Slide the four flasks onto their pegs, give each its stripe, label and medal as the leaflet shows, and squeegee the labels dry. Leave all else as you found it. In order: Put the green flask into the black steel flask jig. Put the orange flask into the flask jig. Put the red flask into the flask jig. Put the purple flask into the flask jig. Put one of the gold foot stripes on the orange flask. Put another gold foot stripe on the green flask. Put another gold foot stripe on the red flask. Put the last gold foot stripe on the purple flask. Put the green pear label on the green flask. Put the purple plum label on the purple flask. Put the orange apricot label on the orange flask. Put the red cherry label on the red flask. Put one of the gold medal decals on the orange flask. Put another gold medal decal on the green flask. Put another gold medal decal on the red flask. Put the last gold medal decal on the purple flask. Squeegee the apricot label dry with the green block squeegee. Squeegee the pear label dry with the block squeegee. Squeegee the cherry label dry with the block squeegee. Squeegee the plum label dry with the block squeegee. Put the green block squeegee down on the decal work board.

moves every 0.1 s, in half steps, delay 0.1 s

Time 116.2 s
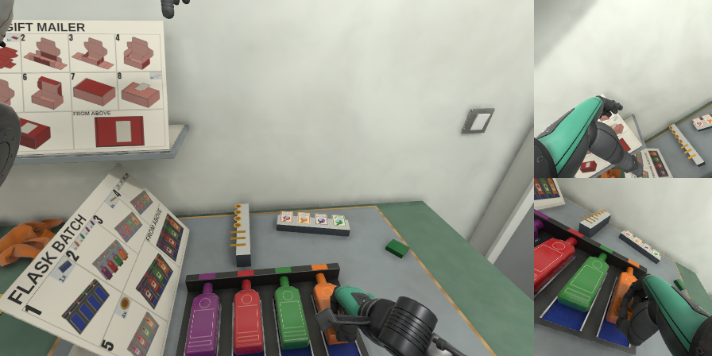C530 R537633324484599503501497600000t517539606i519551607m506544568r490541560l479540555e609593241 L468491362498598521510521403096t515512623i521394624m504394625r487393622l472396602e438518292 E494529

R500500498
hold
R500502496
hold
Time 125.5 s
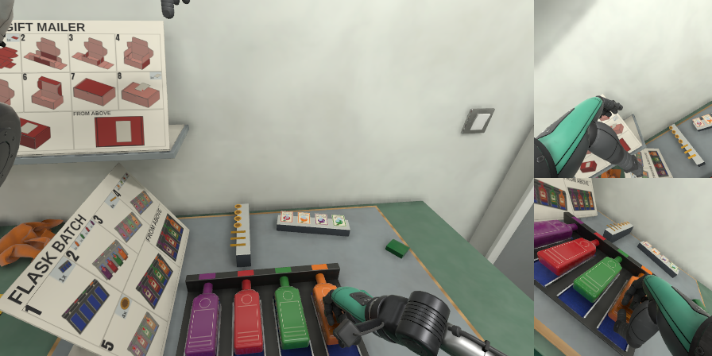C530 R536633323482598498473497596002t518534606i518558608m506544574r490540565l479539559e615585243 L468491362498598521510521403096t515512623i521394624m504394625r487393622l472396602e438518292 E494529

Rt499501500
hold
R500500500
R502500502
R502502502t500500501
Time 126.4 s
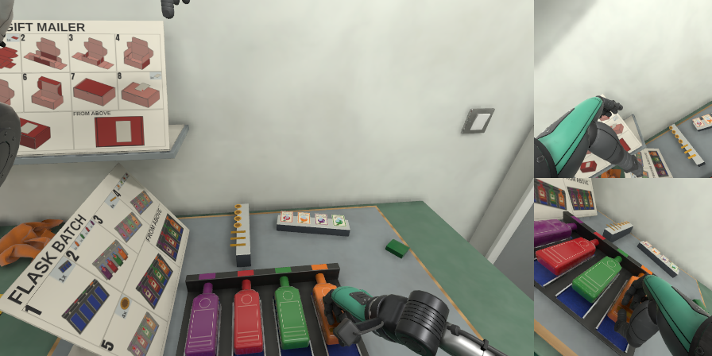C530 R536634324482598498473497596001t517535607i518558608m506544574r490540565l479539559e615585244 L468491362498598521510521403096t515512623i521394624m504394625r487393622l472396602e438518292 E494529

R500500500
Rt500500499
hold
hold
Rm500498500
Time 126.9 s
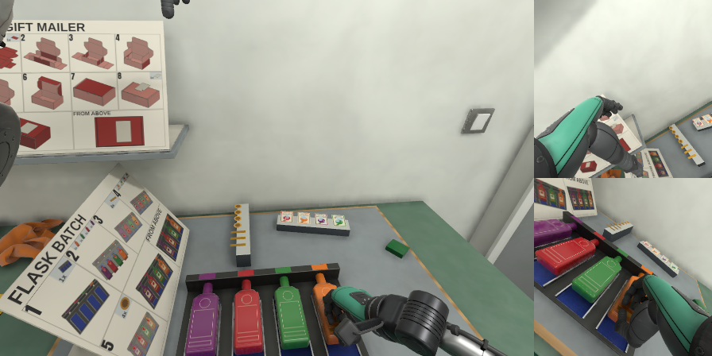C530 R536634324482598498473497596001t517535606i518558608m506544574r490540565l479539559e615585244 L468491362498598521510521403096t515512623i521394624m504394625r487393622l472396602e438518292 E494529

hold
hold
Rm500498500
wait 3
Rm500499501
hold
hold
Rm500501502
hold
Rm500501502
Rm500501502
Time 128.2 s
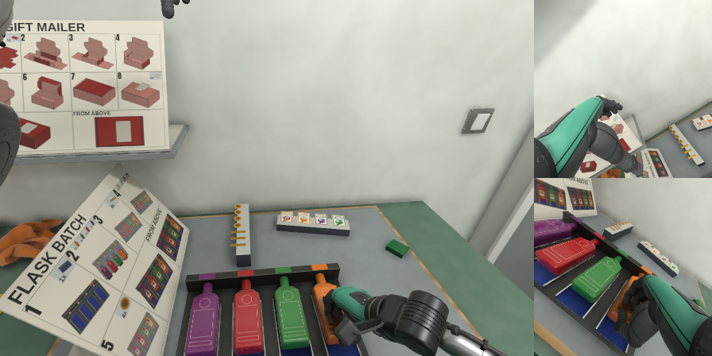C530 R536634324482598498473497596000t517535606i518558608m506540576r490540565l479539559e615585244 L468491362498598521510521403096t515512623i521394624m504394625r487393622l472396602e438518292 E494529

Rm500501502
Rm500501502
hold
Rm500500501
hold
Rm500500501
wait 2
Rm499500501
Rm500501502
Rm500501502
Rm500501502
Rm500501502
Rm500501502
Rm500501502
Rm499501502
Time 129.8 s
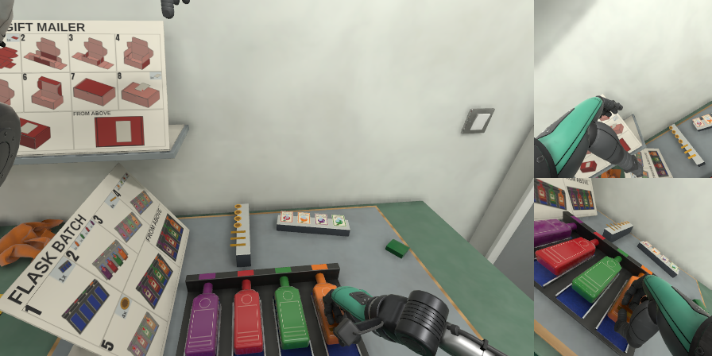C530 R536634324482598498473497596000t517535606i518558608m506542583r490540565l479539559e615585244 L468491362498598521510521403096t515512623i521394624m504394625r487393622l472396602e438518292 E494529

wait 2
R500500500500502500500m500500501
R500498500500504500500
R500498500500506500500m500500501
R500500500500508500500m500500501
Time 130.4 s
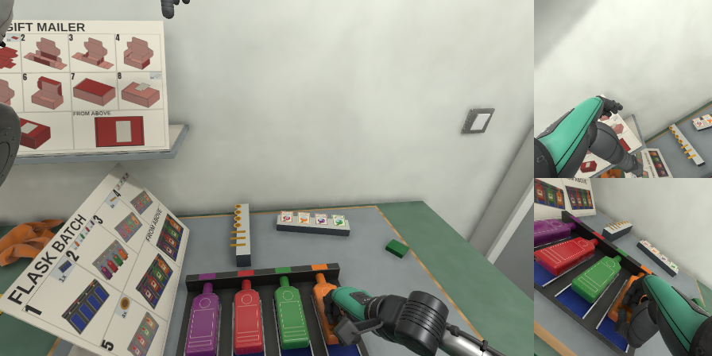C530 R536634324482598498475497597000t517535606i518558608m506542584r490540565l479539559e615585244 L468491362498598521510521403096t515512623i521394624m504394625r487393622l472396602e438518292 E494529

R500500500500510500500m500500501
R500500500500508500500m500500501
R500498500500508500500m500500501
R500498500500506500500m500500501
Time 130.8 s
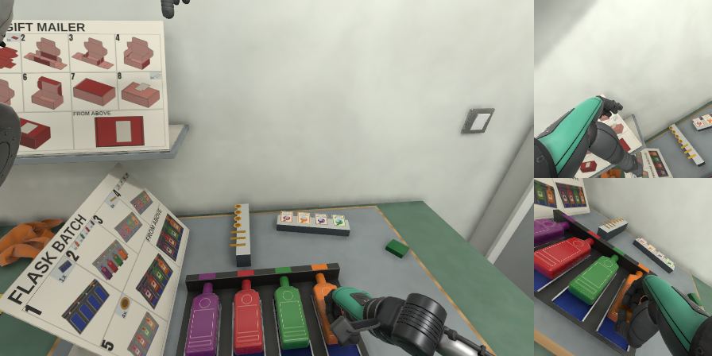C530 R536634324482598499481497598001t517535606i518558608m506542585r490540565l479539559e613587243 L468491362498598521510521403096t515512623i521394624m504394625r487393622l472396602e438518292 E494529

R500500500500504500500m500500501
R502500500500504500500m500500501
Rm500500501
Rm500500501
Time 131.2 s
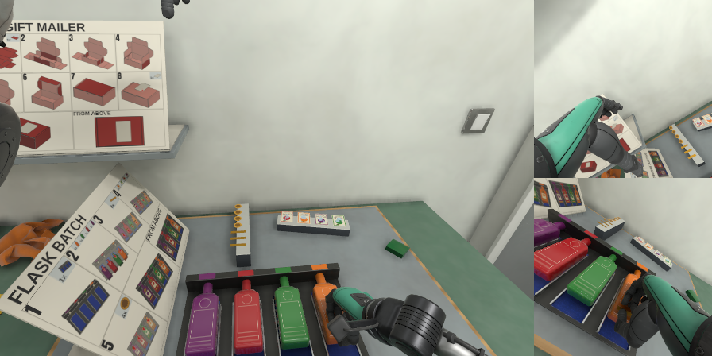C530 R537634324482598500485497599000t517535606i518558608m506542586r490540565l479539559e613588242 L468491362498598521510521403096t515512623i521394624m504394625r487393622l472396602e438518292 E494529

Rm500500501
Rm500500501
Rm500500501
Rm500500501
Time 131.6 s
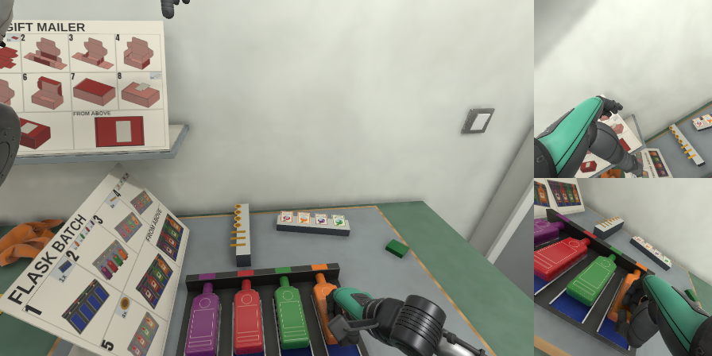C530 R537634324482598500485497599000t517535606i518558608m506542587r490540565l479539559e613588242 L468491362498598521510521403096t515512623i521394624m504394625r487393622l472396602e438518292 E494529

Ri500498500m500500501
hold
Rm500500501
hold
Ri500498500m500500501
Rm500500501
hold
Ri500498500m500500501
hold
Rm500500501
Ri500498500m500500501
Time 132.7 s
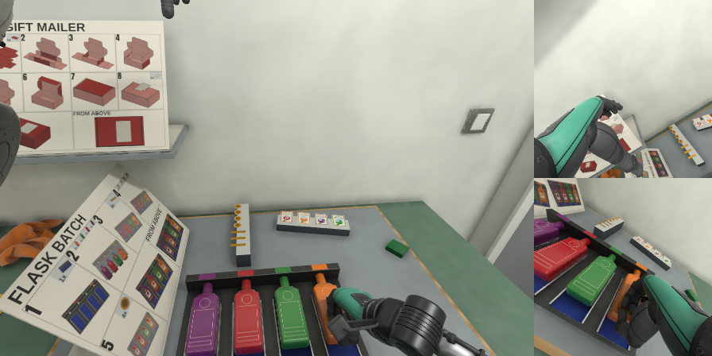C530 R537634324482598500485497599000t517534606i519554608m506541590r490540565l479539559e613588242 L468491362498598521510521403096t515512623i521394624m504394625r487393622l472396602e438518292 E494529

hold
Rm500500501
Ri500498500
Rm500500501
Rm500500501
R498500502i500498500
Rm500500501
R500500502m500500501
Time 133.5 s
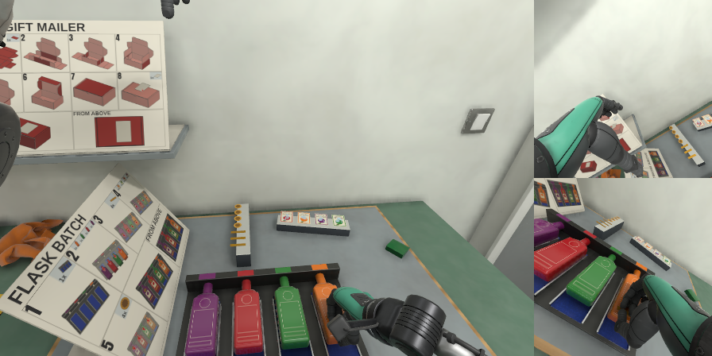C530 R536634324482598500485497599000t517535606i519551608m506541592r490540565l479539559e612588242 L468491362498598521510521403096t515512623i521394624m504394625r487393622l472396602e438518292 E494529

Ri500498500
R500500500m500500501
hold
Ri500498500m500500501
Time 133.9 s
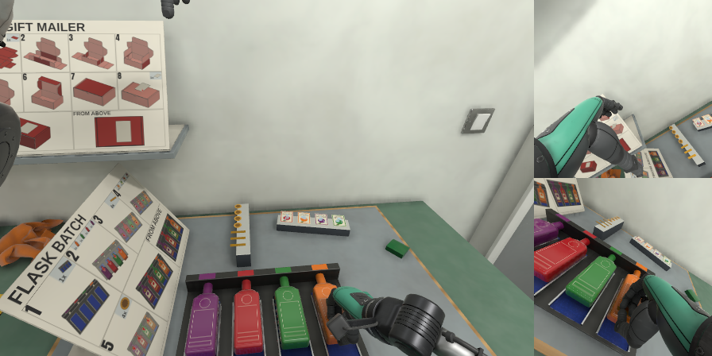C530 R536634324482598500485497599000t517534606i519549609m506541593r490540565l479539559e612589242 L468491362498598521510521403096t515512623i521394624m504394625r487393622l472396602e438518292 E494529

Rm500500501
Rm500498500
Rm499501502
Ri500498500
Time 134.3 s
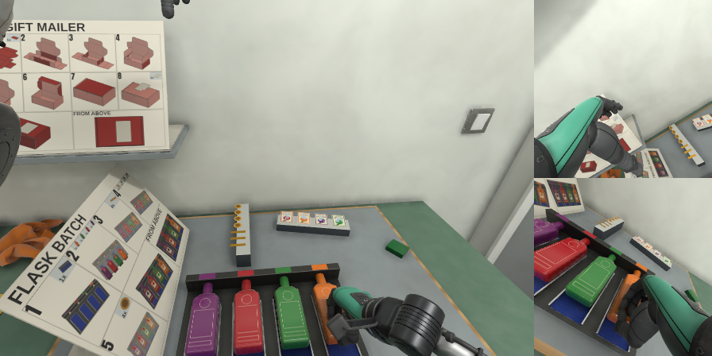C530 R536634324482598500485497599000t517534607i519548609m506540594r490540565l479539559e612589242 L468491362498598521510521403096t515512623i521394624m504394625r487393622l472396602e438518292 E494529

Rm499502502
Rm500501502
hold
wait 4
Rt499498503m500500501
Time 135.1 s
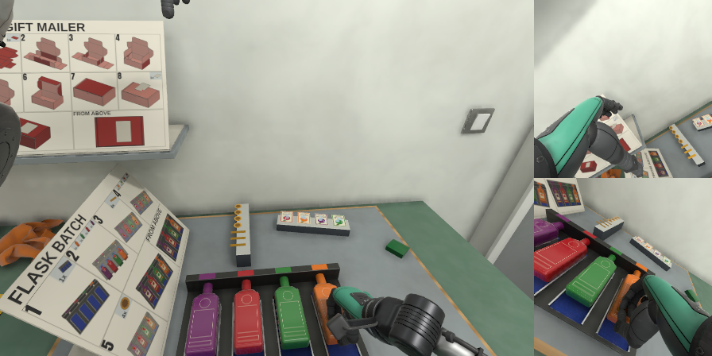C530 R536634324482598500485497599000t517534607i519548609m506542597r490540565l479539559e612589242 L468491362498598521510521403096t515512623i521394624m504394625r487393622l472396602e438518292 E494529

hold
Rm500500501
Rt498497503i500498500m500501501
Rm500501502
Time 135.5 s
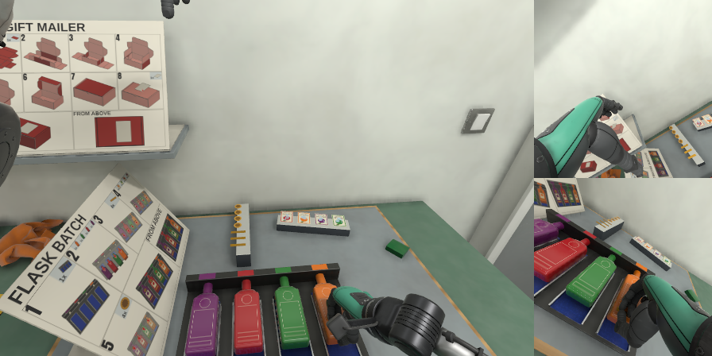C530 R536634324482598500485497599000t517533608i519547609m506542598r490540565l479539559e612589242 L468491362498598521510521403096t515512623i521394624m504394625r487393622l472396602e438518292 E494529

hold
Rt499496503m500500501
Ri500498500m500500501
hold
Rm500500501
Ri500498500m500500501
hold
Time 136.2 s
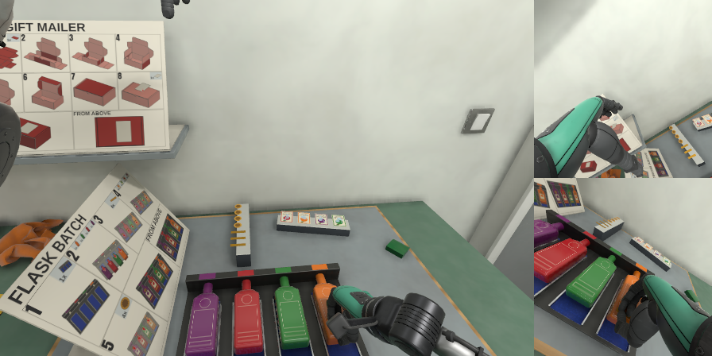C530 R536633324482598500485497599000t516533610i520545610m506542600r490540565l479539559e612589242 L468491362498598521510521403096t515512623i521394624m504394625r487393622l472396602e438518292 E494529

Rm500498500
Ri500498500m500500501
Rt498496503
Rm500501501
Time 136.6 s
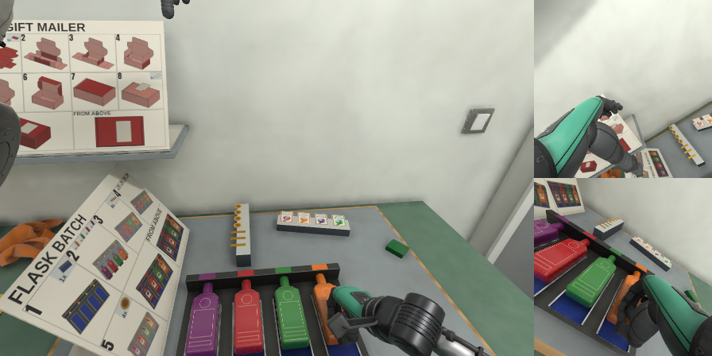C530 R536633324482598500485497599000t516533610i519545611m506541601r490540565l479539559e612589242 L468491362498598521510521403096t515512623i521394624m504394625r487393622l472396602e438518292 E494529

Rm500500501
Ri500498500
Rm500500501
Rt498496503m500500501
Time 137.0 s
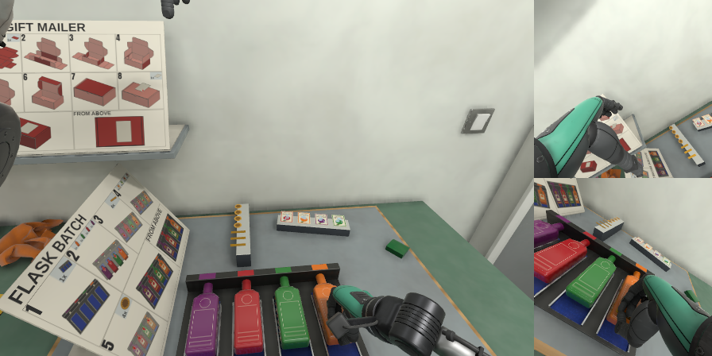C530 R536633324482598500485497599000t516532610i519544612m506542602r490540565l479539559e613589242 L468491362498598521510521403096t515512623i521394624m504394625r487393622l472396602e438518292 E494529

hold
Rm500500501
Rt498495503i500498500m500501501
hold
Rm500501501
hold
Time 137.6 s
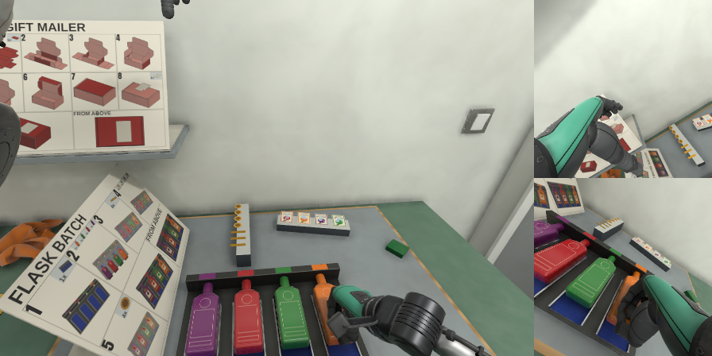C530 R536633324482598500485497599000t516532611i519543613m506542603r490540565l479539559e613588243 L468491362498598521510521403096t515512623i521394624m504394625r487393622l472396602e438518292 E494529

Ri500498500m500500501
R500506498
R500502498
R500498498m500500501
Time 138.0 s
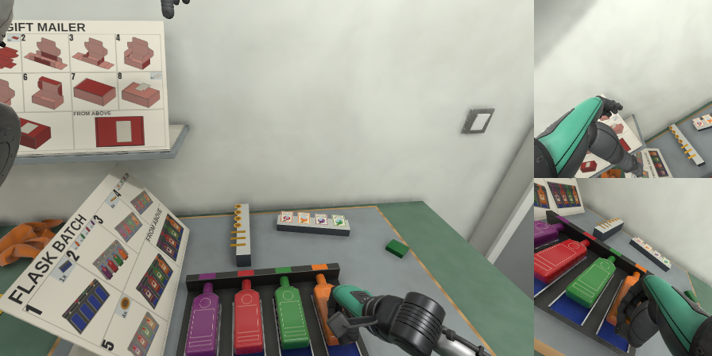C530 R536633324482598500485497599000t515531611i519543613m506542604r490540565l479539559e613588243 L468491362498598521510521403096t515512623i521394624m504394625r487393622l472396602e438518292 E494529

R502494498t498496502i500498500
R502492500t497496502m500500501
R500490500t496497502m500500501
R500488500t496497501
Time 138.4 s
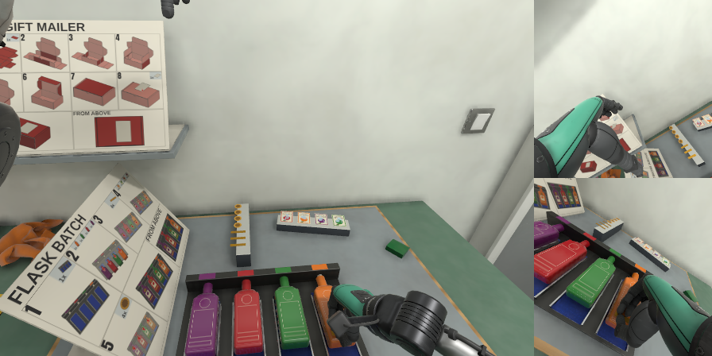C530 R536632324482598500485497599000t513527614i520541614m506542605r490540565l479539559e613588243 L468491362498598521510521403096t515512623i521394624m504394625r487393622l472396602e438518292 E494529

R500490502t497498502m500500501
R498492502t498498502
R498494500m500500501
Rt499498502m500501501
